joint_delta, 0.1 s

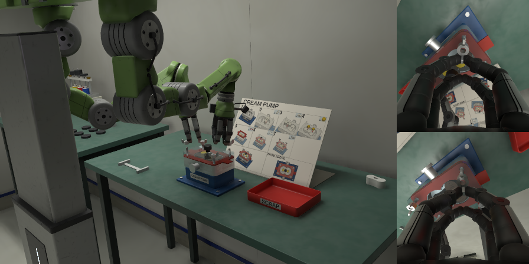R joints -14 -1 71 32 133 141 -96, 505 -59 1027, -15 9 -98, -53 -85 0, 0, tips 18 -5 147, 18 9 147, -18 6 145, -18 -5 145. L joints -19 -18 60 73 133 136 17, 473 47 1027, 13 -12 -98, 67 74 0, 0, tips 19 6 146, 18 -9 146, -18 -6 145, -18 4 145. Torso joints 847. Base. Camera -457 -998 1465, 65 71 -29, 72 -69 -7

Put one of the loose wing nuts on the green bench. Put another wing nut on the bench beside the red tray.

R512453539518488518499501t500515492i500478488m500482490r500518490 L517463518522498510467500t500486493i500521490m500519490r500481490 B500500500
